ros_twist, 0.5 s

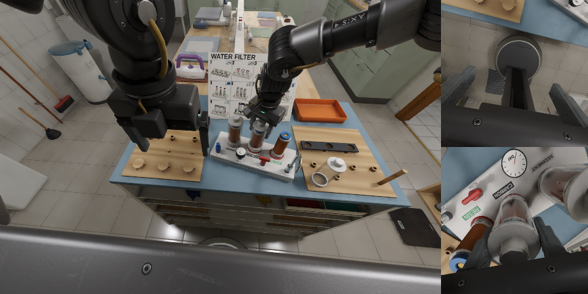R 535 -106 1025, 0 0 -100, 58 82 0, 56. L 298 109 1220, 0 0 -100, 0 -100 0, 110. Camera 125 6 1463, 59 5 -80, 9 -100 0

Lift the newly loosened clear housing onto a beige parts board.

right_twist: {linear: {x: 0.001, y: 0.000, z: -0.005}, angular: {x: 0.00, y: 0.00, z: -0.72}}
right_gripper: {position: 0.067}
left_twist: {linear: {x: 0.000, y: 0.000, z: 0.000}, angular: {x: 0.00, y: 0.00, z: 0.00}}
left_gripper: {position: 0.110}
